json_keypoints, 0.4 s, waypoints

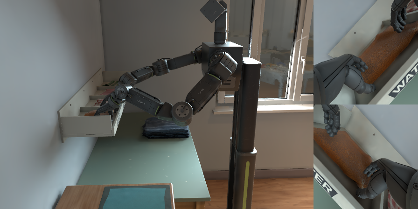R 658 55 364, 10 2 -99, 98 18 10, 45, tips 13 10 104, 17 68 105, 3 68 105, -11 68 102, -23 69 91. L 652 231 365, 10 -1 -99, -99 13 -10, 44, tips 13 -11 105, 18 -68 105, 3 -67 105, -10 -68 102, -23 -70 92. Base. Camera 354 1501 867, 3 -95 -31, -100 -2 -2
{"right": {"points": [645.7, 53.3, 483.7, 626.2, 49.5, 361.0, 689.4, 61.1, 367.7], "thumb": [12.6, 10.5, 104.4], "index": [17.4, 67.7, 105.2], "middle": [3.5, 67.6, 105.1], "ring": [-10.7, 68.0, 101.9], "little": [-22.7, 69.3, 91.2]}, "left": {"points": [639.8, 232.9, 484.8, 620.6, 235.5, 362.2, 683.6, 227.0, 368.8], "thumb": [12.7, -10.9, 104.5], "index": [17.7, -67.7, 105.4], "middle": [3.2, -67.2, 105.0], "ring": [-10.4, -68.2, 102.1], "little": [-22.8, -69.5, 91.8]}, "base": [0.0, 0.0, 0.000]}

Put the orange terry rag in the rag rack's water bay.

{"right": {"points": [645.5, 53.7, 476.2, 626.0, 50.0, 353.5, 689.1, 61.5, 360.1], "thumb": [12.5, 10.0, 104.4], "index": [17.3, 67.3, 105.1], "middle": [3.5, 66.9, 105.0], "ring": [-10.6, 67.5, 101.9], "little": [-22.7, 69.0, 92.1]}, "left": {"points": [639.0, 233.2, 477.1, 619.3, 235.7, 354.4, 683.1, 227.1, 361.0], "thumb": [12.6, -10.4, 104.5], "index": [17.7, -67.8, 105.4], "middle": [3.3, -66.6, 105.0], "ring": [-10.4, -68.5, 102.1], "little": [-22.7, -69.8, 91.8]}, "base": [0.8, 0.1, 0.000]}
